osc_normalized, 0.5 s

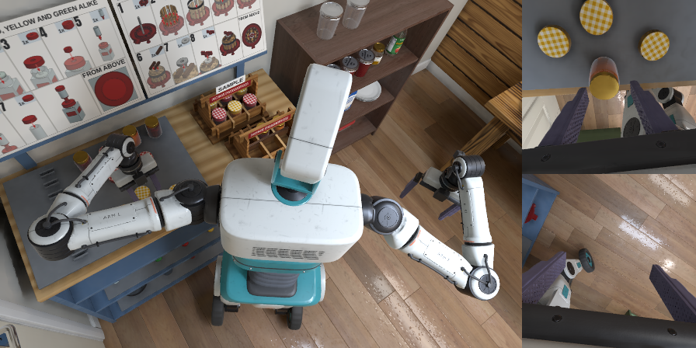R 190 -484 1008, 0 0 -100, -50 -86 0, 128. L 173 422 947, -16 -16 -97, 65 -76 1, 64. Base. Camera -311 116 2054, 48 -5 -88, 4 -100 8

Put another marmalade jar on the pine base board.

[0.000, 0.000, 0.000, 0.000, 0.000, 0.000, -1.00, -0.040, 0.013, -0.013, 0.000, 0.000, 0.000, 0.00, 0.000, 0.000, 0.000]
